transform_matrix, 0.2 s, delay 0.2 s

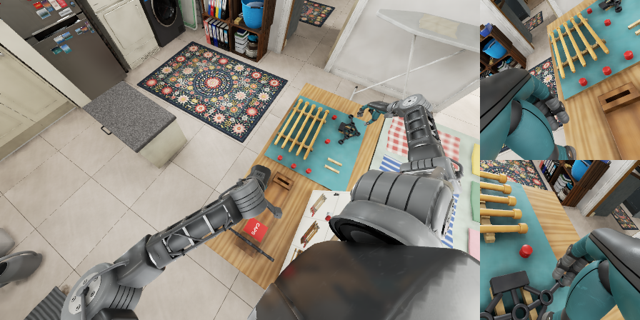R 84 -892 979, 0 0 -100, 79 -61 0, 42, tips 15 18 124, 24 75 125, 7 75 125, -10 40 66. L 258 -220 1075, 0 0 -100, -33 95 0, 28, tips 15 -25 125, 24 -68 125, 6 -68 125, -10 -40 66. Base. Camera 200 -45 1655, 28 -31 -91, -74 -67 0
right matrix: 0.607 0.794 -0.004 0.084 0.794 -0.607 0.000 -0.892 -0.002 -0.003 -1.000 0.979; gripper: 0.042; thumb: 0.015 0.018 0.124; index: 0.024 0.075 0.125; middle: 0.007 0.075 0.125; ring: -0.010 0.040 0.066
left matrix: -0.946 -0.326 0.000 0.258 -0.326 0.945 -0.002 -0.220 0.001 -0.002 -1.000 1.075; gripper: 0.028; thumb: 0.015 -0.025 0.125; index: 0.024 -0.068 0.125; middle: 0.006 -0.068 0.125; ring: -0.010 -0.040 0.066
base: 0.000 0.000 0.000

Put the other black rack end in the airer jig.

right matrix: 0.607 0.794 -0.004 0.084 0.794 -0.607 0.000 -0.892 -0.003 -0.003 -1.000 0.969
left matrix: -0.946 -0.325 0.000 0.258 -0.325 0.946 -0.003 -0.220 0.001 -0.003 -1.000 1.065; middle: 0.006 -0.067 0.125; ring: -0.010 -0.041 0.066
